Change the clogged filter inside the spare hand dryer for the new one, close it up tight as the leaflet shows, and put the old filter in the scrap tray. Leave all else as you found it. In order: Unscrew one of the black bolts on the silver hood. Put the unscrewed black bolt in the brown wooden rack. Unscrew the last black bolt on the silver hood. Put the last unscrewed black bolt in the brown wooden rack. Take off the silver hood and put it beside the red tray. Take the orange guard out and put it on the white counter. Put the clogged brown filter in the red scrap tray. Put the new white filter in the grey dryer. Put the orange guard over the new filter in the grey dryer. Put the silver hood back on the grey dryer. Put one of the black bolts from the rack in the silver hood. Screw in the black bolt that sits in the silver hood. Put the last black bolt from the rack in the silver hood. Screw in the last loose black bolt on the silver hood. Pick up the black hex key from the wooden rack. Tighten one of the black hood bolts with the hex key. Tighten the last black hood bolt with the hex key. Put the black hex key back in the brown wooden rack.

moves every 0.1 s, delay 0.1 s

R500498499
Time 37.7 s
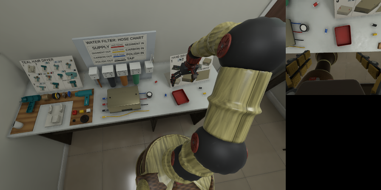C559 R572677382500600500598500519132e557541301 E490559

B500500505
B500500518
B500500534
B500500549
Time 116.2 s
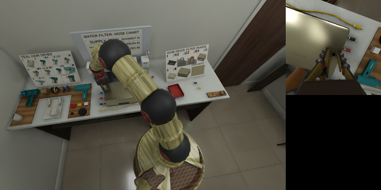C559 R428717391500600500413500450020e481574334 E468559

R500499500500544500500
R501498500500554500500
R502498500500556500500
R502498500500556500500
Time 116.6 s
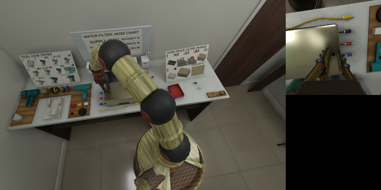C559 R428717391501600500400501502020e481574334 E468559

R502498500500556500500
R501498500500556500500
R502498500500556500500
R502498500500556500500
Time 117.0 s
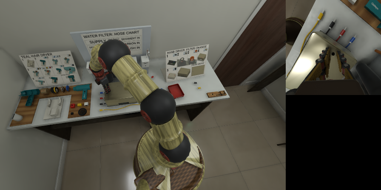C559 R428717392500600499427501568020e481575334 E468559

R502498500500556500500
R502498500500556500500
R502498499500556500500
R502498499501556500500
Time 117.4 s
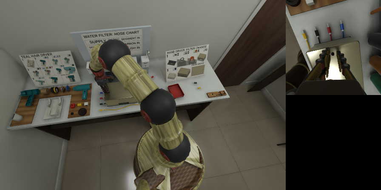C559 R428717392500600499512501599020e481575334 E468559

R502499499501555500500
R502499499500555500500
R502498499500556501500
R502498500500556501500
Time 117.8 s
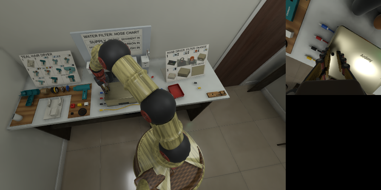C559 R428717391500600500575500566020e481574334 E468559

R502498499500556500500
R502498499500556500500
R501498499500556500500
R501498499500556500500
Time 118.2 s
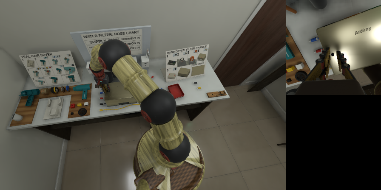C559 R428717391500600501599500488020e481574334 E468559

R501498499500556501500
R501498499500555501500
R502498499500555500500
R501498499500556500500
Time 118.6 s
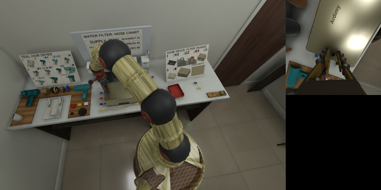C559 R428717391500600500549500413020e481574334 E468559

R501499499500556500480
R501498499500556500500
R501498500500552500500
R501498500500533500500
